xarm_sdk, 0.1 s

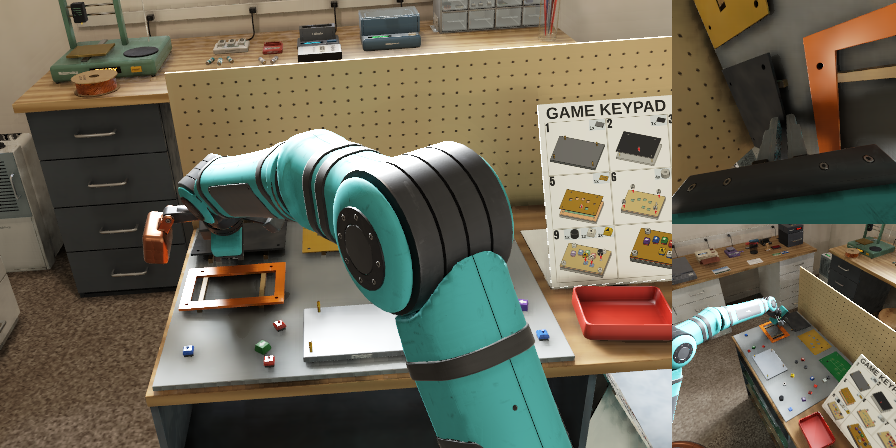R 1035 35 776, 53 -23 -82, -75 32 -58, 9. Base. Camera -30 287 1412, 81 -34 -49, -42 -91 -6
arm.set_servo_cartesian([1035.2, 35.2, 776.4, -144.7, 0.1, -113.0])
arm.set_gripper_position(73)
base.move(0.0, 0.0, 0.0)

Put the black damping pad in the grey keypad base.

arm.set_servo_cartesian([1035.5, 34.5, 787.3, -144.9, 0.2, -113.0])
arm.set_gripper_position(71)
base.move(-0.2, 0.0, 0.0)
